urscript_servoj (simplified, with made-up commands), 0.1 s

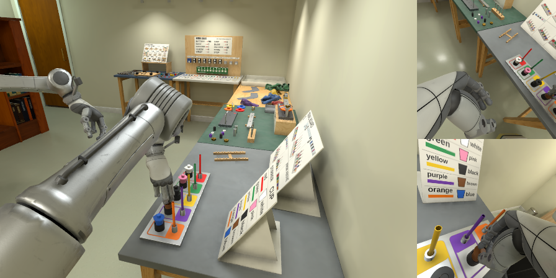R joints 116 3 -123 60 -44 94 -7, 533 85 73, 4 -1 -100, -43 -90 -1, 3, tips 17 39 134, 27 59 136, 7 57 135, -11 47 60. L joints 100 114 -106 106 -53 62 -146, 450 417 221, -25 -65 -72, -84 -23 50, 26, tips 15 -30 134, 25 -72 135, 7 -72 135, -11 -43 71. Torso joints 637. Base. Camera 167 -474 579, 65 65 -40, 71 -70 1
right: servoj([2.0204, 0.0595, -2.1541, 1.0491, -0.7614, 1.6413, -0.1157])
right: rq_move(247)
right: set_thumb([0.017, 0.039, 0.134])
right: set_index([0.027, 0.059, 0.136])
right: set_middle([0.007, 0.057, 0.135])
right: set_ring([-0.011, 0.047, 0.060])
left: servoj([1.7455, 1.9973, -1.8570, 1.8471, -0.9288, 1.0845, -2.5485])
left: rq_move(191)
left: set_thumb([0.015, -0.030, 0.134])
left: set_index([0.025, -0.072, 0.135])
left: set_middle([0.007, -0.072, 0.135])
left: set_ring([-0.011, -0.043, 0.071])
set_torso([0.637])
set_base([0.000, 0.000, 0.0000])

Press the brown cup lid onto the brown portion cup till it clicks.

right: servoj([2.0237, 0.0619, -2.1507, 1.0484, -0.7607, 1.6450, -0.1188])
right: rq_move(255)
right: set_thumb([0.017, 0.049, 0.131])
right: set_index([0.024, 0.050, 0.133])
right: set_ring([-0.011, 0.046, 0.060])
left: servoj([1.7461, 1.9976, -1.8561, 1.8468, -0.9288, 1.0860, -2.5477])
left: rq_move(192)
